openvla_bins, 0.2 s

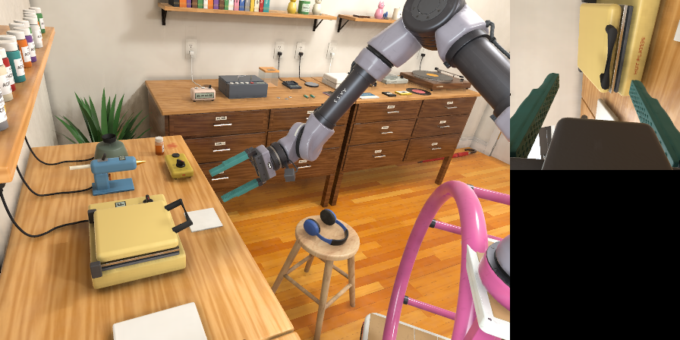R -84 36 853, -88 45 -17, 27 75 60, 76. Camera 618, 9 -87 -48

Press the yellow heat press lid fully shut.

137 118 127 128 127 129 251
